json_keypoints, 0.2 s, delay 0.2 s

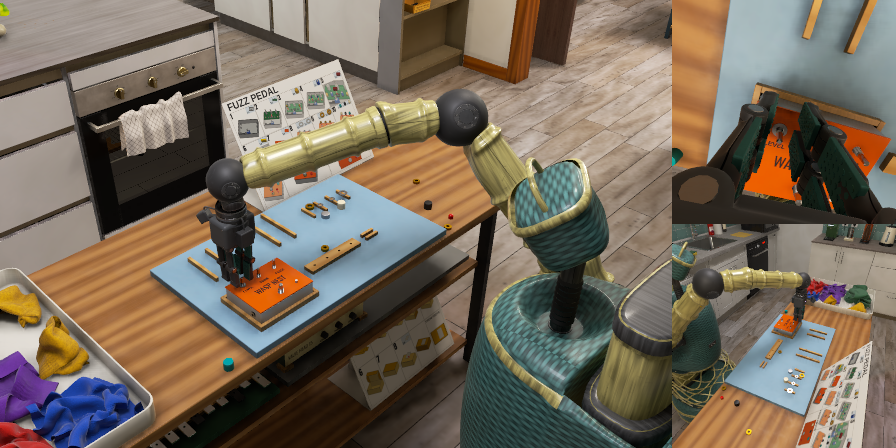R 652 295 90, 0 0 -100, 4 -100 0, 23. Base. Camera -418 999 1080, 60 -56 -57, -68 -73 0
{"arm": {"points": [651.7, 295.5, 209.7, 650.9, 316.7, 89.6, 652.6, 273.5, 89.8]}, "base": [0.0, 0.0, 0.000]}

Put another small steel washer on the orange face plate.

{"arm": {"points": [675.4, 239.9, 252.7, 674.6, 263.6, 132.7, 676.6, 215.5, 132.8]}}
